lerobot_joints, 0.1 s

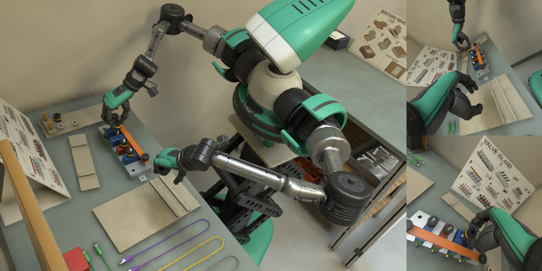R joints 105 67 -100 122 60 -66 61, 500 -212 982, 0 0 -100, 100 2 0, 17, tips 15 29 125, 24 62 126, 7 60 125, -10 42 56, -22 42 51. L joints 117 57 -109 114 114 -49 -25, 446 93 1012, 1 -1 -100, -28 96 -1, 34, tips 15 -23 124, 23 -71 125, 6 -71 125, -10 -40 66, -21 -39 60. Torso joints 260. Base. Camera 800 638 1801, -46 -57 -68, -85 49 16
{"right_j1.pos": 105.0, "right_j2.pos": 67.2, "right_j3.pos": -100.0, "right_j4.pos": 121.8, "right_j5.pos": 60.2, "right_j6.pos": -65.6, "right_j7.pos": 60.9, "right_grip.pos": 18, "right_thumb_x.pos": 14.8, "right_thumb_y.pos": 28.8, "right_thumb_z.pos": 124.6, "right_index_x.pos": 24.2, "right_index_y.pos": 61.9, "right_index_z.pos": 125.7, "right_middle_x.pos": 6.5, "right_middle_y.pos": 59.9, "right_middle_z.pos": 125.3, "right_ring_x.pos": -10.0, "right_ring_y.pos": 42.2, "right_ring_z.pos": 56.2, "right_little_x.pos": -21.7, "right_little_y.pos": 41.6, "right_little_z.pos": 51.2, "left_j1.pos": 116.5, "left_j2.pos": 56.7, "left_j3.pos": -108.6, "left_j4.pos": 114.0, "left_j5.pos": 114.0, "left_j6.pos": -48.9, "left_j7.pos": -25.0, "left_grip.pos": 35, "left_thumb_x.pos": 15.0, "left_thumb_y.pos": -22.7, "left_thumb_z.pos": 124.1, "left_index_x.pos": 23.4, "left_index_y.pos": -71.2, "left_index_z.pos": 125.2, "left_middle_x.pos": 6.2, "left_middle_y.pos": -71.1, "left_middle_z.pos": 125.2, "left_ring_x.pos": -9.9, "left_ring_y.pos": -40.2, "left_ring_z.pos": 66.1, "left_little_x.pos": -21.0, "left_little_y.pos": -39.1, "left_little_z.pos": 59.8, "t1.pos": 259.6, "forward.pos": 0.0, "left.pos": 0.0, "turn_left.pos": 0.0}

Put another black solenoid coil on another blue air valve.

{"right_j1.pos": 104.5, "right_j2.pos": 66.7, "right_j3.pos": -100.1, "right_j4.pos": 122.1, "right_j5.pos": 59.7, "right_j6.pos": -65.8, "right_j7.pos": 62.0, "right_grip.pos": 3, "right_thumb_x.pos": 15.5, "right_thumb_y.pos": 41.0, "right_thumb_z.pos": 121.6, "right_index_x.pos": 23.0, "right_index_y.pos": 55.4, "right_index_z.pos": 123.6, "right_middle_x.pos": 6.1, "right_middle_y.pos": 55.0, "right_middle_z.pos": 123.3, "right_ring_x.pos": -10.4, "right_ring_y.pos": 41.8, "right_ring_z.pos": 56.7, "right_little_x.pos": -21.2, "right_little_y.pos": 41.2, "right_little_z.pos": 51.5, "left_j1.pos": 116.6, "left_j2.pos": 56.7, "left_j3.pos": -108.6, "left_j4.pos": 114.1, "left_j5.pos": 114.0, "left_j6.pos": -48.8, "left_j7.pos": -25.0, "left_grip.pos": 35, "left_thumb_x.pos": 15.1, "left_thumb_y.pos": -22.4, "left_thumb_z.pos": 124.1, "left_index_x.pos": 23.4, "left_index_y.pos": -70.8, "left_index_z.pos": 125.1, "left_middle_x.pos": 6.2, "left_middle_y.pos": -71.1, "left_middle_z.pos": 125.1, "left_ring_x.pos": -10.0, "left_ring_y.pos": -40.2, "left_ring_z.pos": 65.9, "left_little_x.pos": -21.6, "left_little_y.pos": -39.1, "left_little_z.pos": 59.2, "t1.pos": 259.6, "forward.pos": 0.0, "left.pos": 0.0, "turn_left.pos": 0.0}
